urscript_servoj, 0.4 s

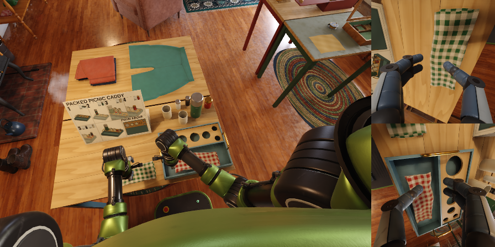R joints -37 -4 95 14 -108 41, 370 -3 929, 32 -1 -95, 95 -2 32, 40, tips 0 -29 145, 12 28 146, -12 28 147. L joints 0 -14 97 0 -105 -2, 373 220 888, 33 -2 -94, -94 2 -33, 40, tips 0 29 145, 12 -28 147, -12 -28 146. Torso joints 828. Base. Camera 95 -14 1814, 45 -11 -89, -23 -97 0
servoj([-0.6544, -0.0638, 1.6594, 0.2401, -1.8785, 0.7181]) # right
rq_move(175) # right
set_thumb([0.000, -0.029, 0.145]) # right
set_index([0.012, 0.028, 0.146]) # right
set_middle([-0.012, 0.028, 0.147]) # right
servoj([0.0016, -0.2363, 1.7016, -0.0023, -1.8289, -0.0288]) # left
rq_move(174) # left
set_thumb([0.000, 0.029, 0.145]) # left
set_index([0.012, -0.028, 0.147]) # left
set_middle([-0.012, -0.028, 0.146]) # left
set_torso([0.828])
set_base([0.000, 0.000, 0.0000])

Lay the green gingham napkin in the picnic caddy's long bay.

servoj([-0.6792, -0.0482, 1.6269, 0.2497, -1.8551, 0.7374]) # right
rq_move(174) # right
servoj([0.0366, -0.2078, 1.6033, -0.0223, -1.7625, -0.0600]) # left
set_base([0.000, 0.000, 0.0001])
